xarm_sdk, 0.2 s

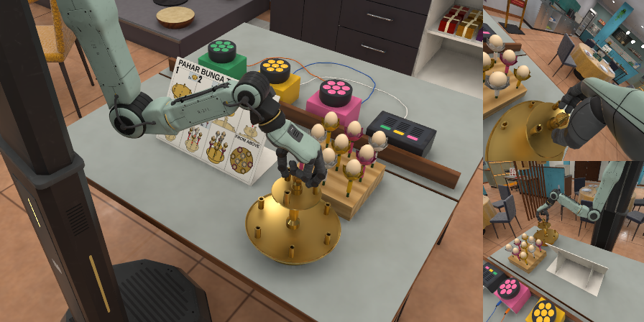R 332 -452 255, -1 0 -100, 40 -92 0, 46, tips 20 24 148, 31 88 150, 8 88 150, -13 48 79. Base. Camera -371 -978 1060, 52 54 -66, 72 -69 0
arm.set_servo_cartesian([331.8, -451.7, 255.1, -179.9, 0.4, 23.4])
arm.set_gripper_position(337)
arm.move_thumb(19.6, 23.6, 148.5)
arm.move_index(31.0, 88.4, 149.7)
arm.move_middle(8.5, 88.3, 149.9)
arm.move_ring(-13.3, 48.5, 79.4)
base.move(0.0, 0.0, 0.0)

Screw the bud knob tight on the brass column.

arm.set_servo_cartesian([332.0, -451.7, 255.0, -179.7, 0.0, 40.4])
arm.set_gripper_position(341)
arm.move_thumb(19.0, 22.7, 149.0)
arm.move_index(31.0, 88.3, 149.5)
arm.move_middle(8.5, 88.5, 149.9)
arm.move_ring(-13.3, 48.5, 79.5)
